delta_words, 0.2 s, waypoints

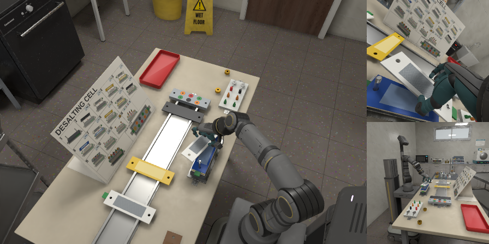R 72 926 595, -6 100 -7, -76 0 65, 32, tips 13 9 93, 14 70 93, 5 38 53. Base. Camera 1033, 0 80 60, 100 0 0

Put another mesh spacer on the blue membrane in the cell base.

R up 8 tipnear 2 tipleft 2 close 15t500507499i501493498m500500501 B500500500
